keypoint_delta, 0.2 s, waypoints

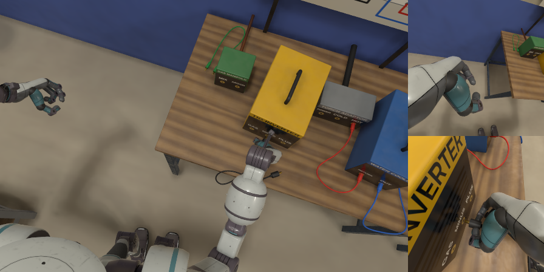R 297 1337 336, -20 78 59, 81 47 -35, 10, tips 26 36 133, 28 75 136, 9 56 78. L -503 1113 423, 56 74 -37, -6 -40 -91, 13, tips 24 -35 133, 26 -82 135, 9 -55 93. Base. Camera 1381, 3 96 27, 100 -3 0

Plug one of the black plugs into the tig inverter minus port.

R502497502507504497491496504t502509497i502489494m500500500 L500500500
